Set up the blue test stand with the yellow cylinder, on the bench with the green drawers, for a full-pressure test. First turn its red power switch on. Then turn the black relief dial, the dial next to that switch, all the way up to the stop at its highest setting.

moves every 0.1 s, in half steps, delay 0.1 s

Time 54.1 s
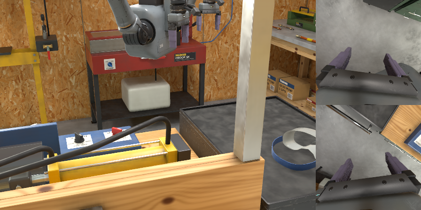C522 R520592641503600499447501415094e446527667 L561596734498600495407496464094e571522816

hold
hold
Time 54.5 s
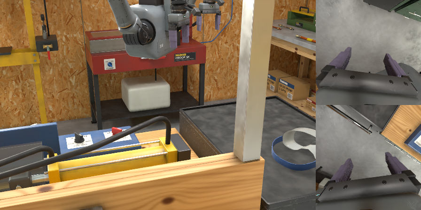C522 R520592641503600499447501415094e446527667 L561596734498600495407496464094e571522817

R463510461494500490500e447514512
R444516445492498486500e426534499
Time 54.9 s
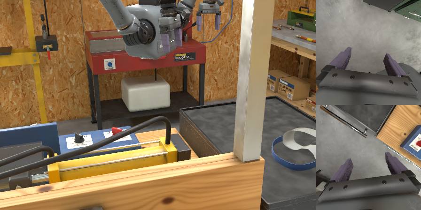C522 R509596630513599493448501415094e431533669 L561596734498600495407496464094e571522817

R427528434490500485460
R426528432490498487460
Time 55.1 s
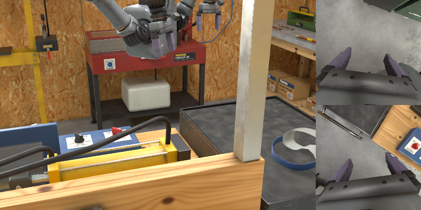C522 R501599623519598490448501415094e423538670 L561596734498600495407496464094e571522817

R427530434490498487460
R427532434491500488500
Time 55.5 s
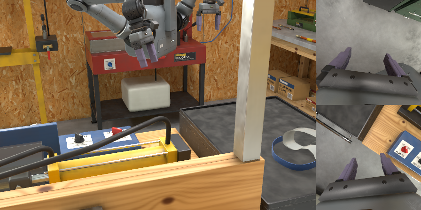C522 R485606608529594484449501414053e411548673 L561596734498600495407496464094e571522817

R428536436491500488500
R429538435491500488500
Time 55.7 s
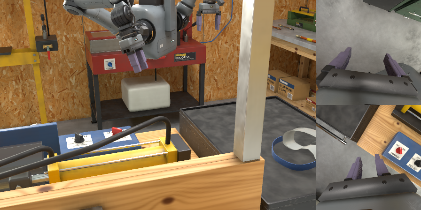C522 R477610601534592482450501414036e407552674 L561596734498600495407496464094e571522817

R429540435492500490500
R432542436492500490500
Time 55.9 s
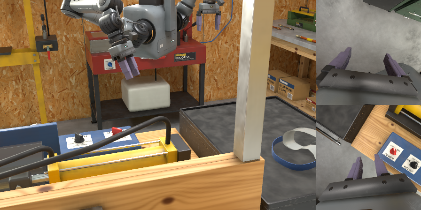C522 R469615594538590479450501413036e405556674 L561596734498600495407496464094e571522817

R434546436492498490500
R437550437492498490500
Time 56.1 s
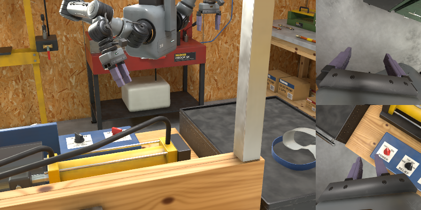C522 R461620587541588477451500413036e404559673 L561596734498600495407496464094e571522817

R441552437494500490500
R451560435494500490500
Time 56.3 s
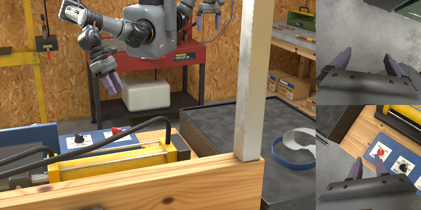C522 R455626580545586475451501413036e403562671 L561596734498600495407496464094e571522817

R463566437492498490500
R484560453495498493500
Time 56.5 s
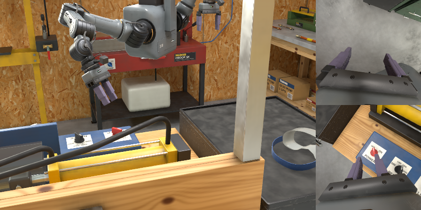C522 R450633573549583474452500412036e404567668 L561596734498600495407496464094e571522817

R501548470496500495500
R507528484
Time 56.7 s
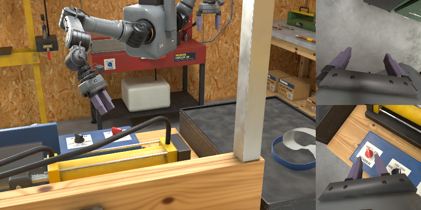C522 R450639569550582473452500412036e404570665 L561596734498600495407496464094e571522817

hold
hold
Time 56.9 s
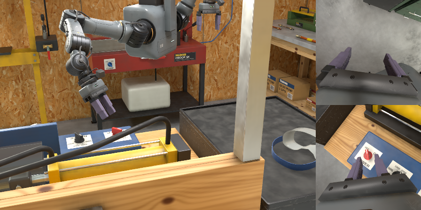C522 R451640569550582472452500412036e404571664 L561596734498600495407496464094e571522817

hold
R511524500
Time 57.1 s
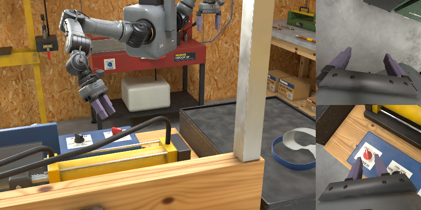C522 R451640569550582472452500412036e404571664 L561596734498600495407496464094e571522817

R523552498
R530560495
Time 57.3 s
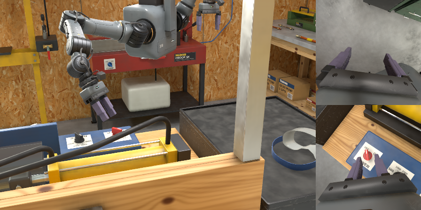C522 R453646568550582472452500412036e404573663 L561596734498600495407496464094e571522817

R529554491500502500500
R522540489
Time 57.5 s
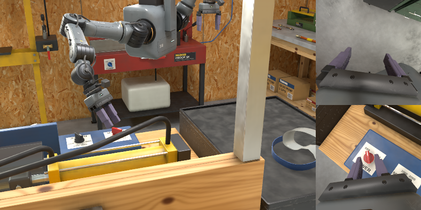C522 R456652567550582472451500413036e405576660 L561596734498600495407496464094e571522817

R514528492
R507514497
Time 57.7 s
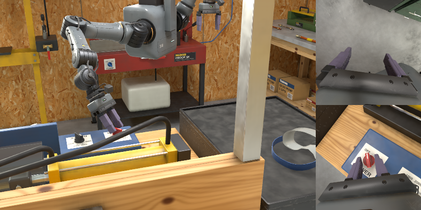C522 R458655566550582472451500413036e406577659 L561596734498600495407496464094e571522817

hold
R500500500
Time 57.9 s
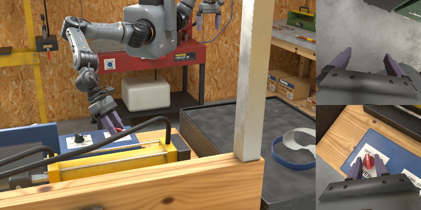C522 R458656566550582472451500413036e406577659 L561596734498600495407496464094e571522817

R500500500500500500464
Re499508498
hold
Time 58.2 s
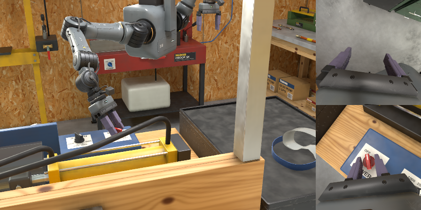C522 R458656566550582472451500413036e406578659 L561596734498600495407496464094e571521817

hold
hold
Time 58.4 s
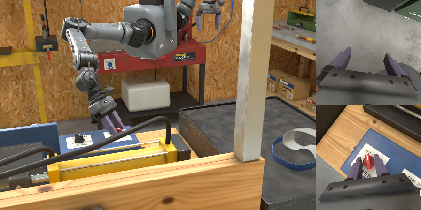C522 R458655566550582472451500413034e406578659 L561596734498600495407496464094e571521816

hold
hold
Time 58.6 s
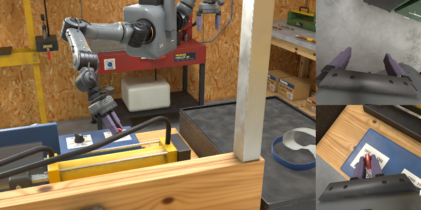C522 R458656567550582472451500413012e406578659 L561596734498600495407496464094e571521816

hold
R499500498500502500500
R499500498500510500500
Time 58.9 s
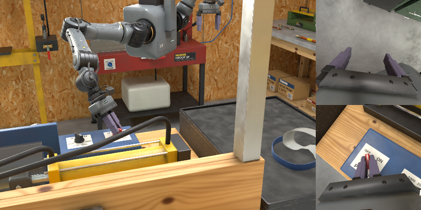C522 R458656566550582472451500413012e406578659 L561596734498600495407496464094e571521816

R499500498500522500500
R499500498500532500500
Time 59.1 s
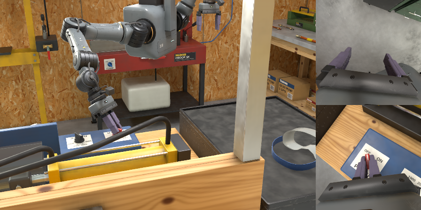C522 R458656566548582469447500415012e405579660 L561596734498600495407496464094e571521816

R499500498500536500500
R499500498500536500500
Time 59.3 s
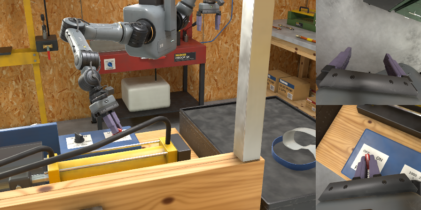C522 R458656566544582463436500423012e403579662 L561596734498600495407496464094e571521816

R499500498500536500500
R499500498500536500500
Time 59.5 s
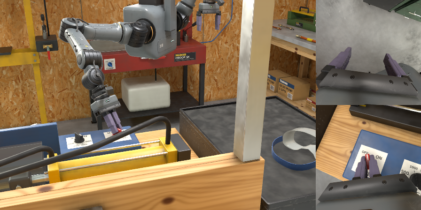C522 R458656566538582457426500433012e402579663 L561596734498600495407496464094e571521816

R499500498500538500500
R499500498500538500500e499510498
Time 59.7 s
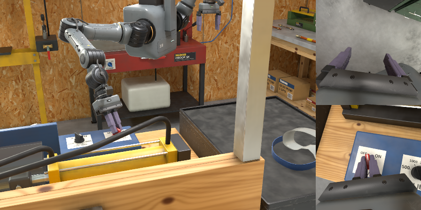C522 R458656566532582452417500444012e402579664 L561596734498600495407496464094e571521816

R499500498500536500500
R499500498500536500500
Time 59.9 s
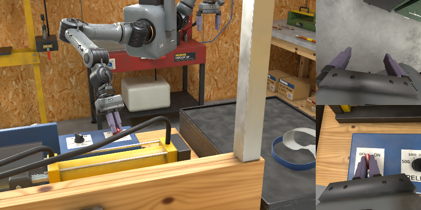C522 R458656566524582448409500457012e402581663 L561596734498600495407496464094e571522817

R499500498500536500500
R497500499500536500500
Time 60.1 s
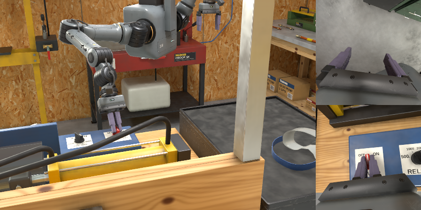C522 R458655566517582445404500471012e403581662 L561596734498600495407496464094e571521817

R497500499500536500500
R497500499500536500500
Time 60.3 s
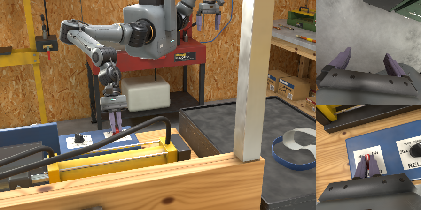C522 R457655566509582443401500484012e405581660 L561596734498600495407496464094e571521817

R497500499500538500500
R497500499500538500500
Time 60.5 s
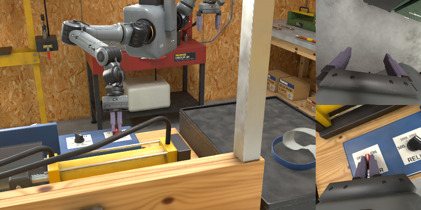C522 R457655566501582442400500499012e407581657 L561596734498600495407496464094e571521817

R497500499501536502500
R497500499501536502500e530520467
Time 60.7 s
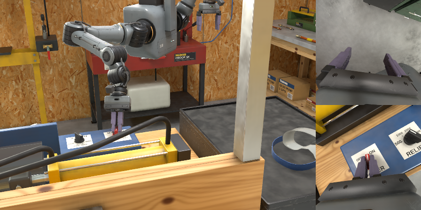C522 R457655566492582443401500513012e410582653 L561596734498600495407496464094e571521816

R497500499500536500500
R498500501500538500500
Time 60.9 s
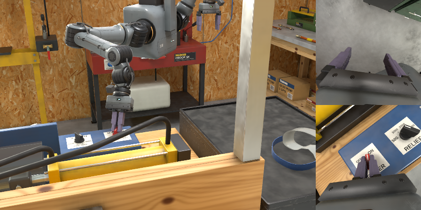C522 R457655566484582445404500527012e413585650 L561596734498600495407496464094e571522817

R498500501501536502500e544502464
R498500501501528502500
